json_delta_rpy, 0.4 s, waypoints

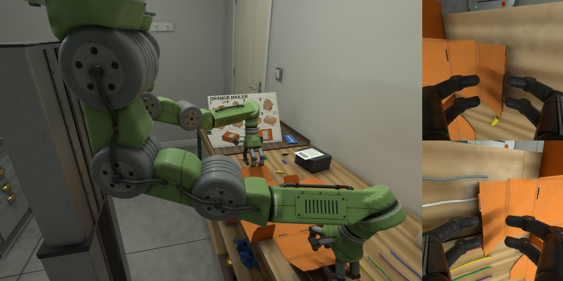R 533 -224 913, -1 32 -95, -2 95 32, 37, tips 18 -27 131, 18 26 130, -18 26 130, -18 -26 130. L 518 264 912, 1 -31 -95, -2 95 -31, 37, tips 18 27 130, 18 -26 130, -18 -27 130, -18 27 130. Base. Camera 156 -592 1464, 17 89 -42, 98 -20 -2

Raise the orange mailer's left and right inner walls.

{"right": {"position": {"x": -1.8, "y": -1.2, "z": 0.3}, "rotation": {"roll": -0.5, "pitch": -0.1, "yaw": 0.0}, "grip": 0.31, "thumb": {"thumb_x": 0.0, "thumb_y": -0.5, "thumb_z": 0.5}, "index": {"index_x": 0.0, "index_y": 1.5, "index_z": 0.7}, "middle": {"middle_x": 0.0, "middle_y": 1.5, "middle_z": 0.7}, "ring": {"ring_x": 0.0, "ring_y": -1.6, "ring_z": 0.6}}, "left": {"position": {"x": -1.7, "y": 0.3, "z": 0.6}, "rotation": {"roll": 0.1, "pitch": 0.0, "yaw": 0.0}, "grip": 0.31, "thumb": {"thumb_x": 0.0, "thumb_y": 0.9, "thumb_z": 0.9}, "index": {"index_x": 0.0, "index_y": -1.0, "index_z": 1.0}, "middle": {"middle_x": 0.0, "middle_y": -0.9, "middle_z": 1.0}, "ring": {"ring_x": 0.0, "ring_y": 1.6, "ring_z": 0.6}}}
